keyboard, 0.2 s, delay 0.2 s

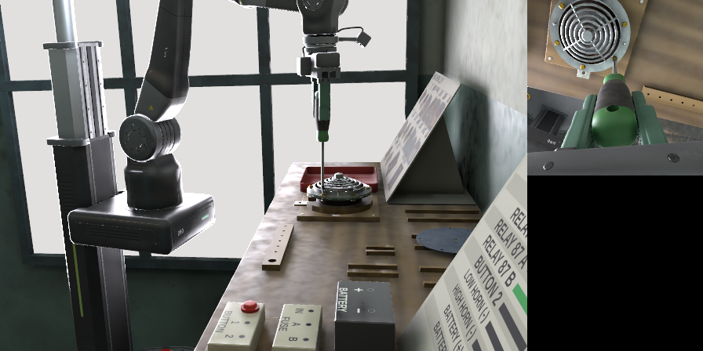R 111 156 1190, -1 100 0, 19 0 -98, 31. Base. Camera 378, -1 23 97, 100 4 0

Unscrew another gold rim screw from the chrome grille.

> q24 x10
